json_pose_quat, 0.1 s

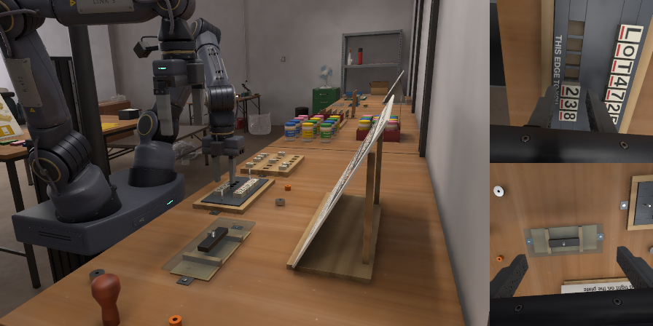R 422 -216 255, 0 0 -100, 0 100 0, 110. L 371 62 53, 0 0 -100, 100 -2 0, 36. Base. Camera 798 -829 361, -37 89 -26, 93 37 -4
{"right": {"position": [0.422, -0.216, 0.255], "rotation": [0.001, 0.000, -1.000, 0.000], "gripper": 0.110}, "left": {"position": [0.371, 0.062, 0.053], "rotation": [0.001, -0.714, -0.700, -0.001], "gripper": 0.036}, "base": [0.000, 0.000, 0.000]}

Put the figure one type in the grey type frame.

{"right": {"rotation": [0.000, 0.000, -1.000, 0.000]}, "left": {"position": [0.381, 0.087, 0.075]}}
